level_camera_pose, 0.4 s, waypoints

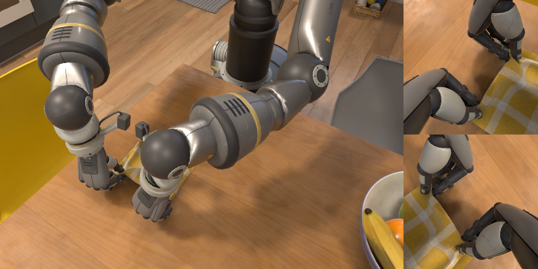R -159 566 368, 26 84 48, -9 51 -86, 0, tips 13 30 106, 19 41 105, 4 42 106, -11 38 103, -24 40 92. L -71 566 321, 26 84 48, 67 -52 54, 0, tips 13 -31 105, 18 -43 106, 4 -43 106, -11 -38 102, -23 -40 91. Camera 1338, 2 76 65, 100 -2 0
R460641342526584548491551414000t500500500i500500500m500500500r500500500l500500500 L482642330526584548567448554000t500500500i500500500m500500500r500500500l500500500

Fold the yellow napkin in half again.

R459642340519591536488539409009t500497498i499513501m500511499r500514500l500512500 L481642328519591537569461560010t500505499i499490500m500490499r500486500l500487500
